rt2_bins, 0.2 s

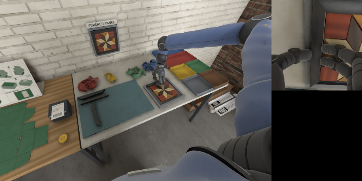R 767 -443 826, 0 -1 -100, -99 -15 0, 18, tips 0 -21 159, 15 19 161, -15 19 160. Camera 132 -32 1535, 63 -21 -75, -31 -95 0

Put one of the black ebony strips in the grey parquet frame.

0 128 128 128 128 127 128 251 128 126 130 128 130 129 128 130 130
